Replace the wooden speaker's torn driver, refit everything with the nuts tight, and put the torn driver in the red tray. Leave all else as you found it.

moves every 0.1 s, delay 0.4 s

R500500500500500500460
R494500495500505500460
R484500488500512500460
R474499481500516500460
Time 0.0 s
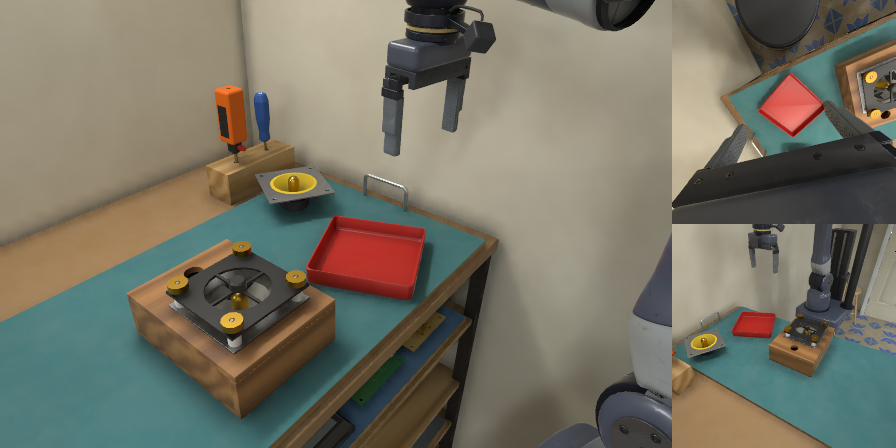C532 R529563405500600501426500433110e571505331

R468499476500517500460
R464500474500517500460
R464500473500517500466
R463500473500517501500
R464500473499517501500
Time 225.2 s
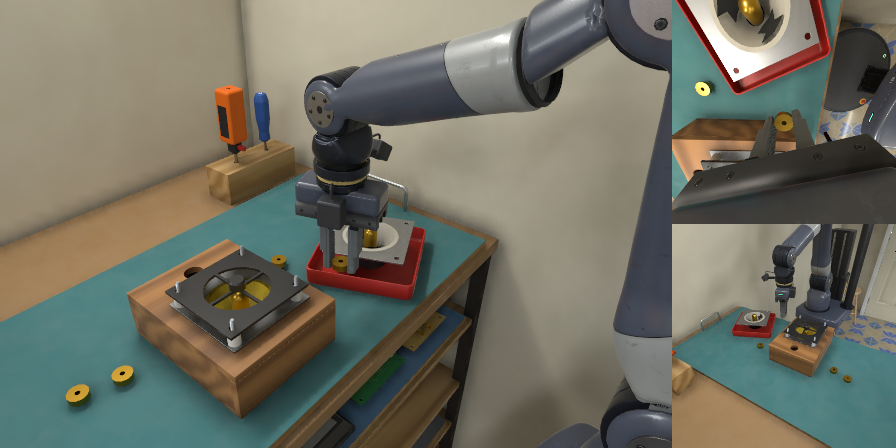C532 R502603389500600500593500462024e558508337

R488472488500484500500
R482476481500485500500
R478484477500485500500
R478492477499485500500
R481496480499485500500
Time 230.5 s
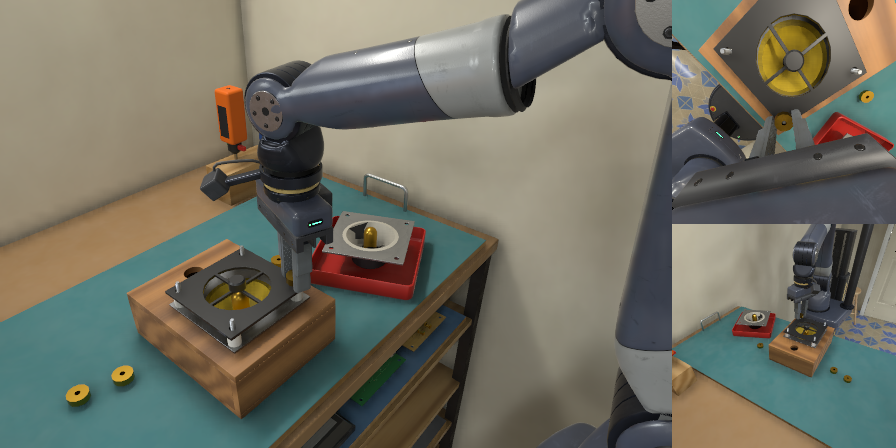C532 R487598375499600501470499595024e554508333

R501501499499515500507
R501500500500505500500
hold
R501500500500497500500
R501500500500485500500
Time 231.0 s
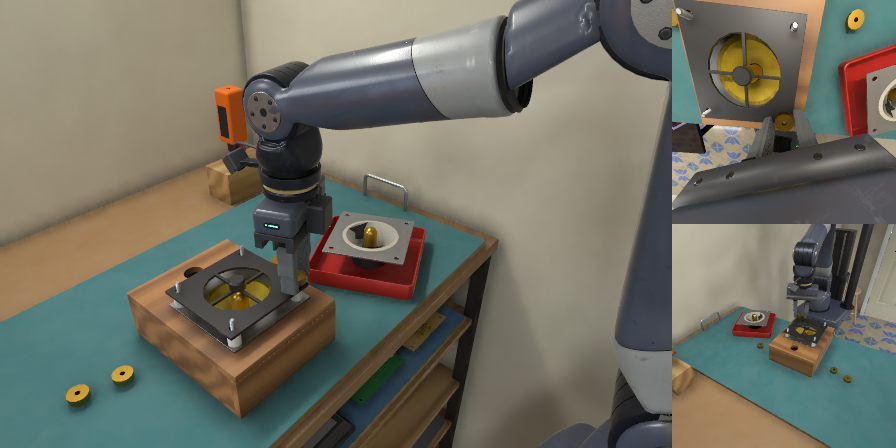C532 R487599375500600500535500594039e554509334

R501499500500470500500
R501499500500457500500
R501499500499448500500
R501499500499445501500
R501500501500444501500
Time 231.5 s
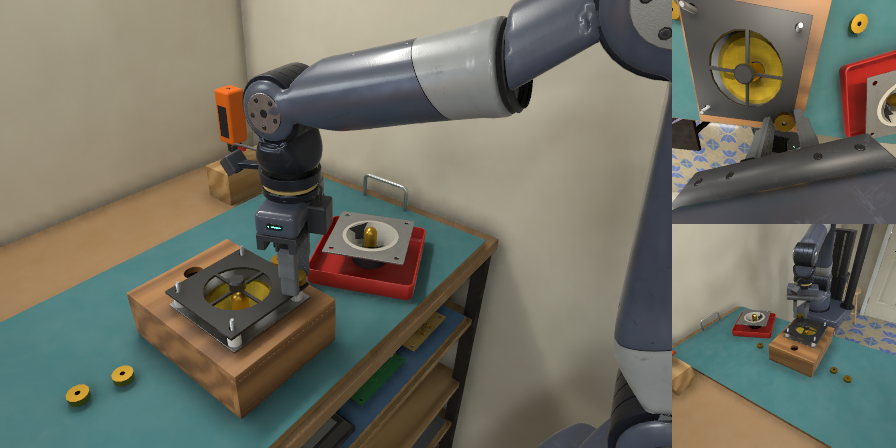C532 R487599375500600500514500599031e554509334

R502500500500445500500
R501499500500444500500
R501499500500444500500
R501499500500445500500
R501500500499444500500
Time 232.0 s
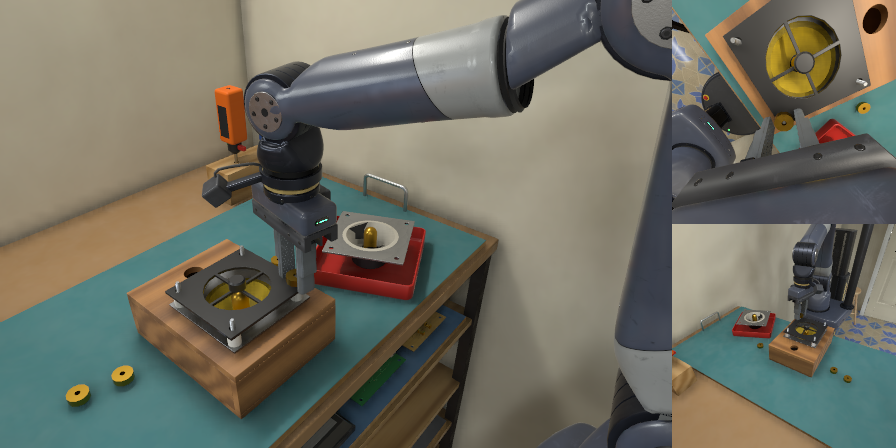C532 R487599375500600500424500565031e554509334

R501500501499444500500
R501500501500444501500
R501499500500444501500
R501499499500445500500
R501499500500444500500
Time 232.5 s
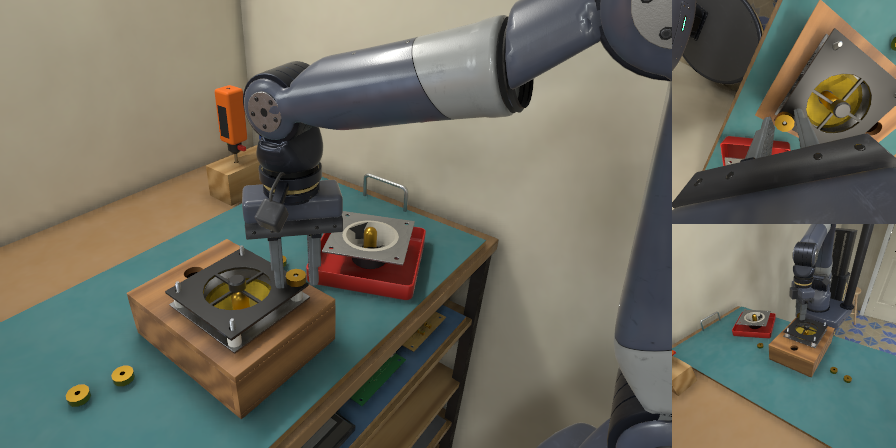C532 R487599375500600500406500467031e554509334

R501500500500444500500
R501500500500444500500
R501500500500445500500
R501499500500445500500
R501499500500444500500
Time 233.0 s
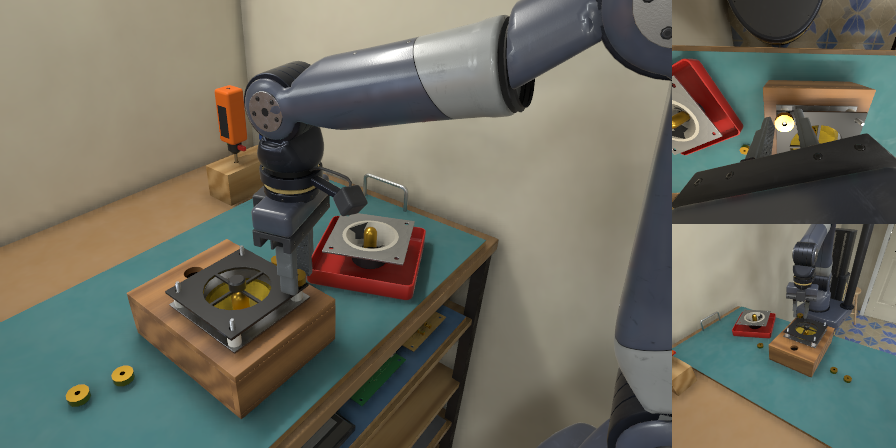C532 R488599375500600500482500402031e554508334

R500499500499444500500
R500500500499444500500
R501500500500444501500
R501499500500444501500
R501499500500445500500
